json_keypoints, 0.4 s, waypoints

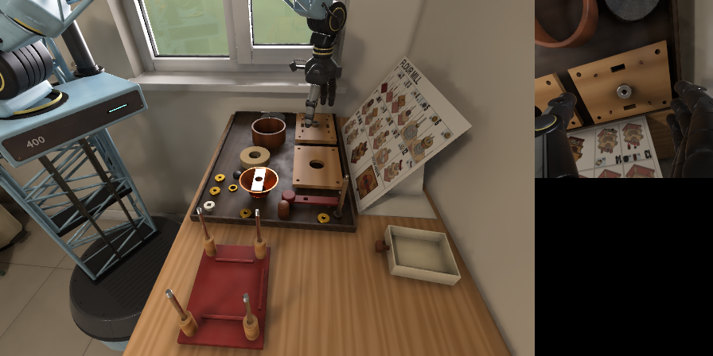R 554 626 947, 0 0 -100, -19 98 0, 150, tips 0 -88 176, 30 85 178, 0 86 178, -30 86 178. Camera 912 -141 1364, -46 60 -66, 81 59 -3
{"arm": {"points": [553.9, 625.3, 1067.2, 569.7, 542.2, 947.0, 537.5, 709.0, 947.5], "thumb": [0.0, -87.5, 176.0], "index": [30.3, 85.3, 178.0], "middle": [0.0, 85.7, 178.0], "ring": [-30.3, 85.8, 178.2]}}

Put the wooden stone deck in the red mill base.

{"arm": {"points": [553.7, 625.4, 1067.2, 550.5, 539.9, 947.1, 556.7, 711.4, 947.4], "thumb": [0.0, -87.8, 175.6], "index": [30.3, 86.1, 177.8], "middle": [0.0, 86.1, 177.5], "ring": [-30.3, 86.0, 177.7]}}
